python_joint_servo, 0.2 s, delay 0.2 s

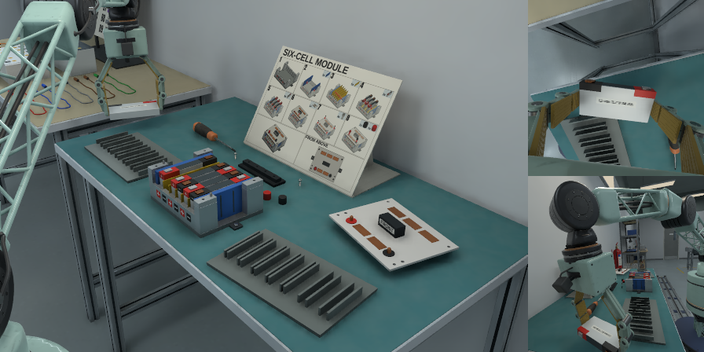R joints 38 63 37 -2 87 -17, 836 -639 64, -13 4 -99, -34 -94 0, 147. Torso joints 10. Camera -680 3 668, 71 -53 -46, -60 -80 0
arm.servo_j([0.657, 1.102, 0.652, -0.043, 1.514, -0.303])
arm.gripper.move(0.147)
torso.move(0.010)

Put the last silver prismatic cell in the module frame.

arm.servo_j([0.666, 0.937, 0.916, -0.057, 1.418, -0.404])
arm.gripper.move(0.131)
